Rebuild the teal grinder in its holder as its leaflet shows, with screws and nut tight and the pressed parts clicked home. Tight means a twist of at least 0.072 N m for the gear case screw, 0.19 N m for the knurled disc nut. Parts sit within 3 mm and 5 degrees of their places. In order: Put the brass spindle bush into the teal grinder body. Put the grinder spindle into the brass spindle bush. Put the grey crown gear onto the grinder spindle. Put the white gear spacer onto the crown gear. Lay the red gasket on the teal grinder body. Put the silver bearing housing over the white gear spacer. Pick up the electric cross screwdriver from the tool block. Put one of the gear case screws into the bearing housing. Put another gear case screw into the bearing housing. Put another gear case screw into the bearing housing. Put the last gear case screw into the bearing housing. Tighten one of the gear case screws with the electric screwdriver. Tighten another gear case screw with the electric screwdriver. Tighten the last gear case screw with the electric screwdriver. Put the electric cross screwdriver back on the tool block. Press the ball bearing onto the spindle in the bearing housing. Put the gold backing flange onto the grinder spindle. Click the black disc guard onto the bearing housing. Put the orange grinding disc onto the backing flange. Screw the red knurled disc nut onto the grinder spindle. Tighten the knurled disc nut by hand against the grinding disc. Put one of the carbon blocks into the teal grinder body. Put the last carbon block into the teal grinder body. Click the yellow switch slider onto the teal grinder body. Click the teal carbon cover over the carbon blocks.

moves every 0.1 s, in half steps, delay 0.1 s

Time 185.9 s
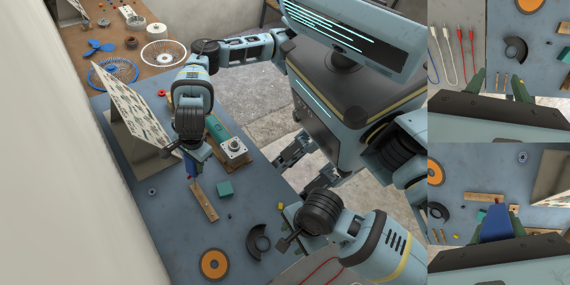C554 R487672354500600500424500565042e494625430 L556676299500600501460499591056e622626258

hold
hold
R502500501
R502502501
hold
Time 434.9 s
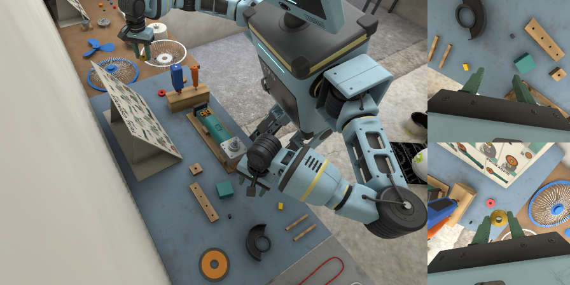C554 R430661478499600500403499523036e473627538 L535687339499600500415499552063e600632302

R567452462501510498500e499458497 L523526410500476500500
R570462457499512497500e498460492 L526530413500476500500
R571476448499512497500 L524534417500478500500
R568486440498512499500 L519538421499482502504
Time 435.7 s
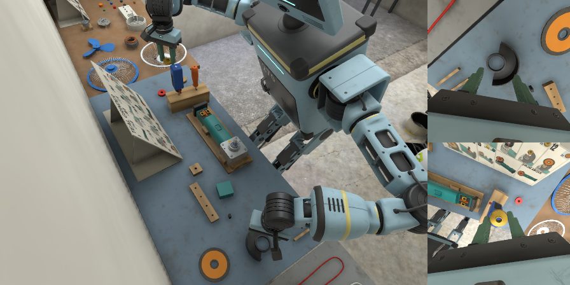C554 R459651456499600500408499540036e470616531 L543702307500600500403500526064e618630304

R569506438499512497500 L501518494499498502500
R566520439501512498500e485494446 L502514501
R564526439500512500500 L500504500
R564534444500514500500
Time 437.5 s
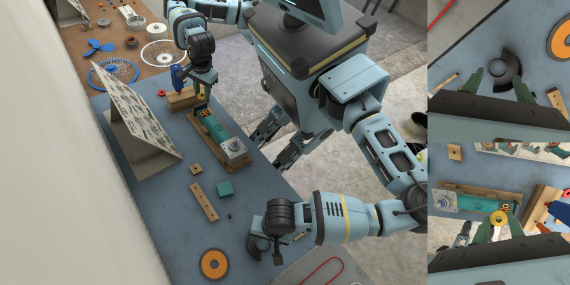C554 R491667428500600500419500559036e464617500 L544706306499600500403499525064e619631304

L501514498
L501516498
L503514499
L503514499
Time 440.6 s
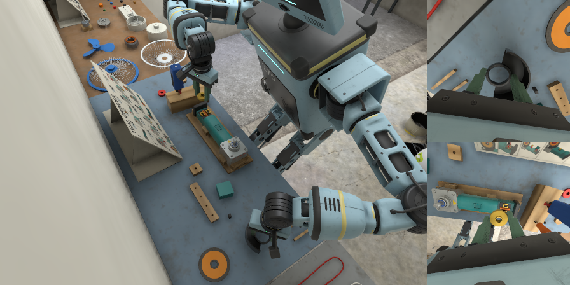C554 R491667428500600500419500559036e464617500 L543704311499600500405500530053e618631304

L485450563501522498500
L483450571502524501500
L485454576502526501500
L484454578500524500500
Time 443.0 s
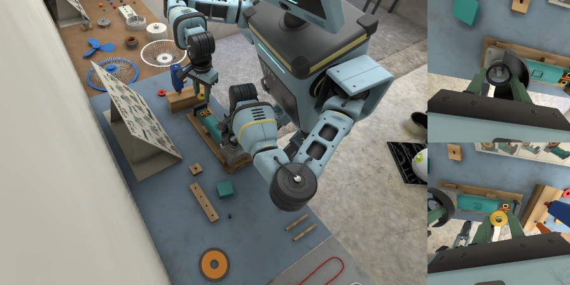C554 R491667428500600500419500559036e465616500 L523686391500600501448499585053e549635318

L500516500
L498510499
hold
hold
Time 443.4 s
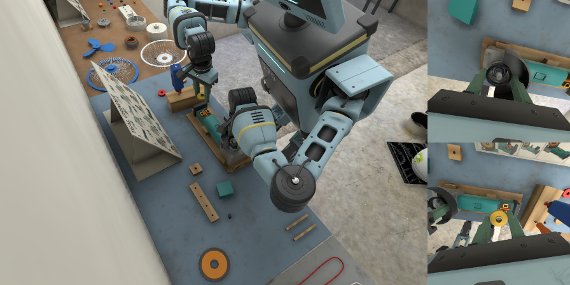C554 R491667428500600500419500559036e465616500 L523689391500600501448499585053e549638318

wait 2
L500500500
L500504500
L498506499
L498506499
L498506499
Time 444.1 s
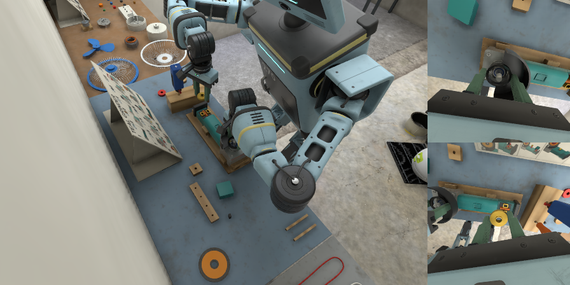C554 R491667428500600500419500559036e465616500 L523690390500600501448499585053e549638318

L498508499
L500508500
L500508500
L500510500
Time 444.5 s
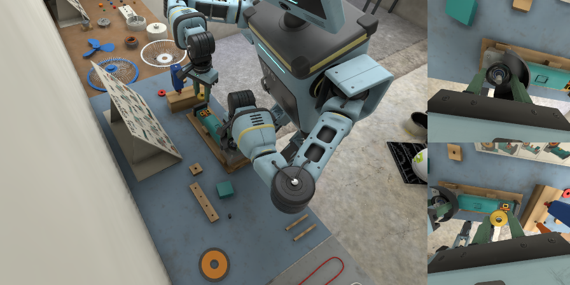C554 R491667428500600500419500559036e465616500 L523692390500600501448499585053e550639318

L500510500
L500510500
L500508500
L500506500
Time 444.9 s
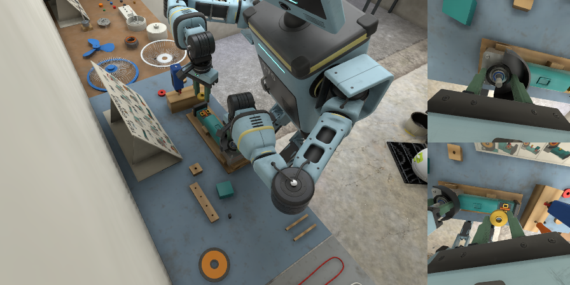C554 R491667428500600500419500559036e465616500 L523694390500600501448499585053e550640318

L500506500
L500506500
L500498500
hold
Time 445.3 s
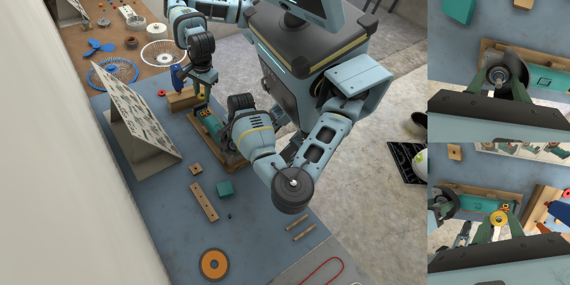C554 R491667428500600500419500559036e465616500 L523694390500600501448499585053e550641318

hold
hold
L498498499
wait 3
L498498499499500502500
hold
L498496499
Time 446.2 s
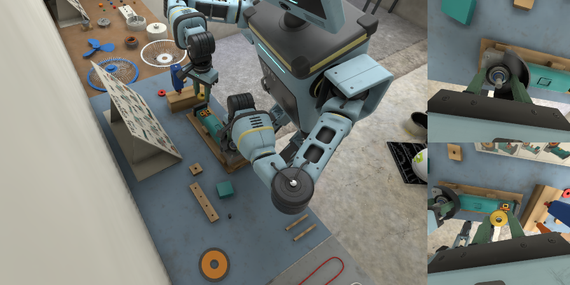C554 R491667428500600500419500559036e465616500 L523694390500600501448499585053e550641318

hold
L498494499
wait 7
L498496499
L498498499500500500514
L500498500500500500511
hold
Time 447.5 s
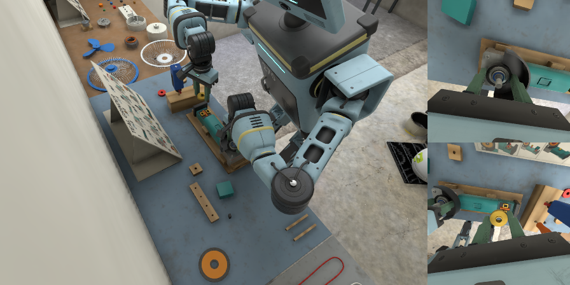C554 R491667428500600500419500559036e465616500 L523694390500600501448499585060e550641318

hold
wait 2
L500496500
L500488500
L501474498
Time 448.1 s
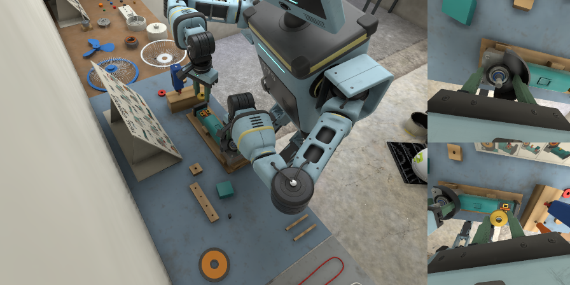C554 R491667428500600500419500559036e465616500 L523694390500600501448499585064e550641318

L502464497500500500504
L502456485500498500500
L498454471500496500500
L493462448500490500500
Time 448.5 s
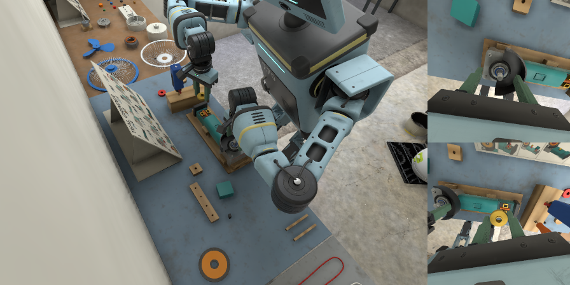C554 R491667428500600500419500559036e465616500 L523687389499600501447499585068e551637317

L489478425500484500507
L487494408500478500500
L487506401498474499505
R505500496 L485512400498472499500
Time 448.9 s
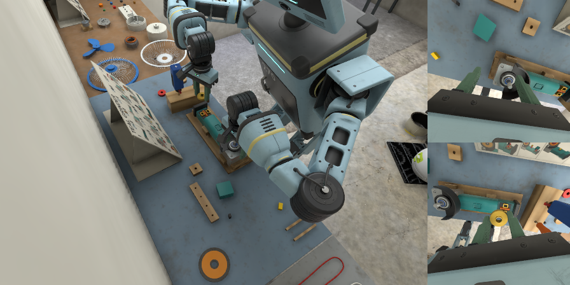C554 R491667428500600500419500559036e465616500 L521681377499600501440499580075e563633309

R509502491 L484512402500474500506e568492476
R518506480 L483514399500474500500
R527508469 L484516397500472500506
R534510460 L484518397500472500500
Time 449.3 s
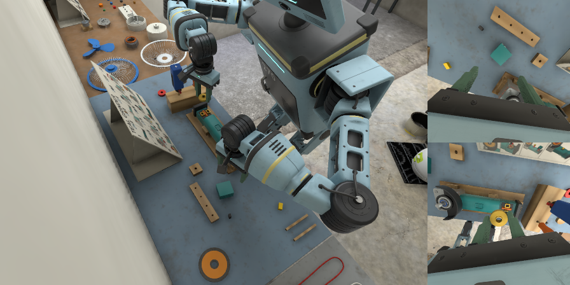C554 R493668426500600500419500559036e465617497 L517684352500600501423499564086e578632304

R540512454 L484516397497474501506
R542512450 L485516400497474501500
R543514448 L484514402500474500505
R544514447 L483512403500474500500
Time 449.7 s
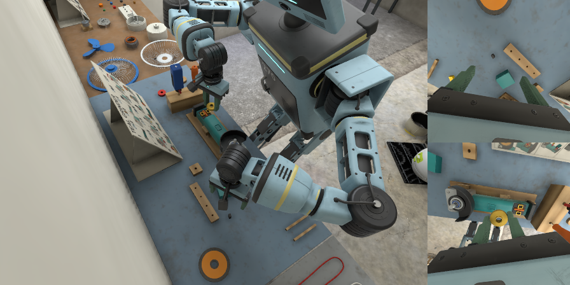C554 R502671416500600500419500559036e466618484 L514688330500600500412500547098e586633303

R544514447e520500436 L483516403499474502503
R544516449 L480524404499476502500
R544518451 L478532408498476499500
R543518453 L474538412498478499500
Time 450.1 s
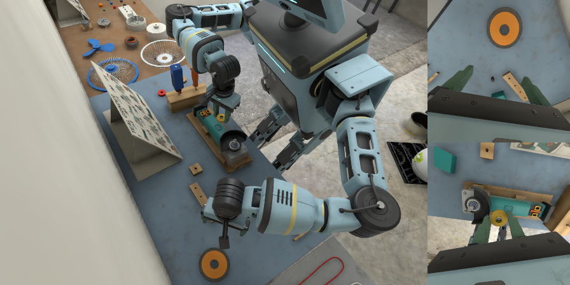C554 R511674404500600500419500559036e470618470 L510691309499600501405499530106e587633302

R539516455 L473540418499482502504
R535518462 L477540430499484502500e469508506
R529520468 L484538447497488501500
R523520476 L490530469497494501500
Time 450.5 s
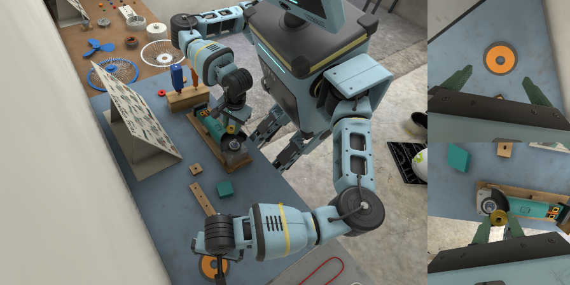C554 R520678395500600500419500559036e476621458 L506700291500600501401500515110e581636304

R516518484 L494524485
R509516491 L496518495500498500500
R504512497 L497512501
R501508498
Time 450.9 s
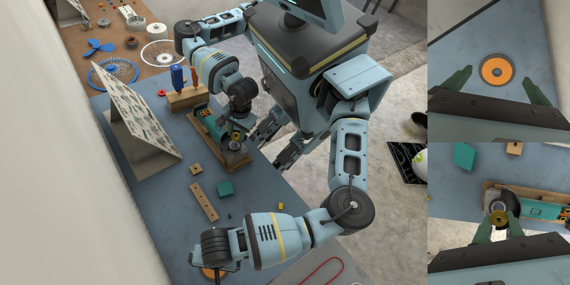C554 R523682391500600500419500559036e479624454 L504705287500600500401500512110e578638305

R500506500
L500500500
hold
R500500500
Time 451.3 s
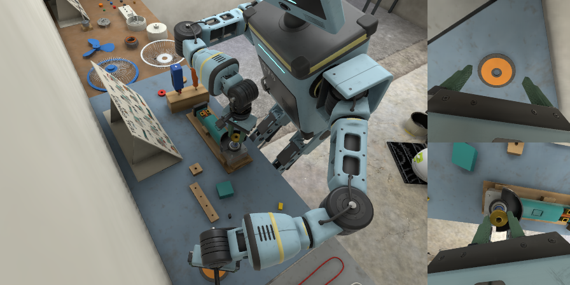C554 R524683391500600500419500559036e479625453 L504706287500600500401500512110e578638305

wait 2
Re501492498 L500502500
R501502498
R499504497 L502506501
R497506498 L503508499
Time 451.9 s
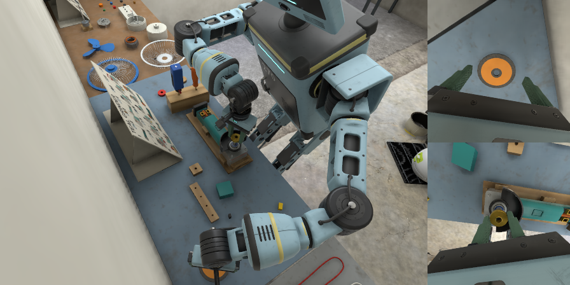C554 R524684391500600500419500559036e479624453 L504707287500600500401500512110e578639305

R497508498 L503510499
R498510499 L503510499
R500510500 L502510501
R500512500 L501510498
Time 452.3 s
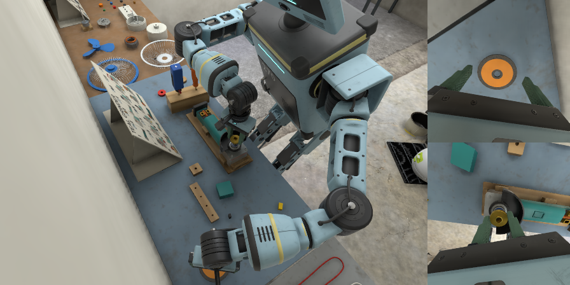C554 R523685390500600500419500559036e479625453 L504708287500600500401500512110e578639305

R500510500 L500510500
R500510500 L500510500
R500510500 L500510500
R500510500 L500510500
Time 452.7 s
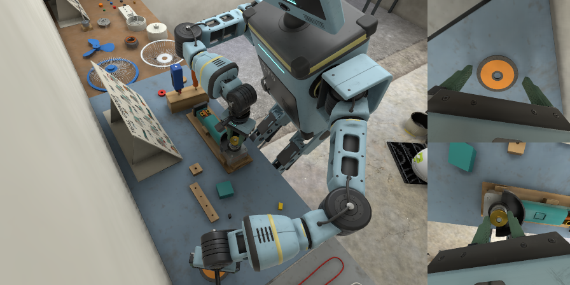C554 R523688390500600500419500559036e479626453 L504711287500600500401500512110e578640305

R500508500 L500510500
R500508500 L500510500
R501510498 L500510500
R503510499 L500508500
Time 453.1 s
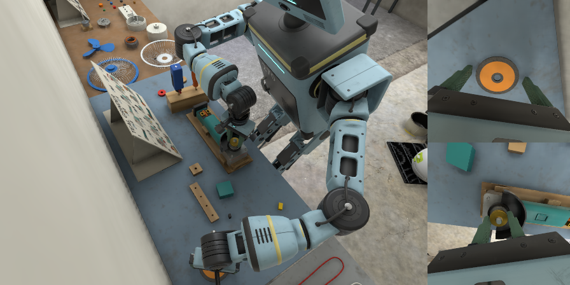C554 R523690390500600500419500559036e479627453 L505713287500600500401500512110e577641305

R503510499 L500506500
R501510498 L500504500
R503510499
R503508499 L500502500
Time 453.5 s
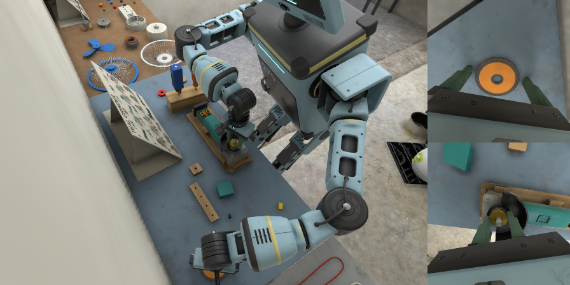C554 R523692390500600500419500559036e479628453 L504714287500600500401500512110e577642305

R500500500 L500500500
hold
hold
hold
